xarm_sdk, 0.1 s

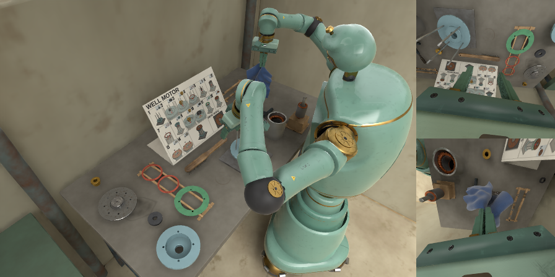R 440 -267 292, 0 0 -100, 100 10 0, 2. L 407 238 303, 31 -15 -94, 42 91 0, 55. Base. Camera 184 895 952, 30 -64 -70, -91 -42 -1
right.set_servo_cartesian([440.3, -266.7, 292.3, -179.8, 0.0, 95.5])
right.set_gripper_position(18)
left.set_servo_cartesian([407.1, 238.2, 303.2, -179.8, 20.3, 155.0])
left.set_gripper_position(426)
base.move(0.0, 0.0, 0.0)

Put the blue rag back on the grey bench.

right.set_servo_cartesian([440.9, -266.0, 292.3, -179.7, 0.1, 95.5])
right.set_gripper_position(0)
left.set_servo_cartesian([407.4, 238.8, 302.9, -179.7, 20.3, 155.0])
base.move(-10.5, -25.3, -0.7)
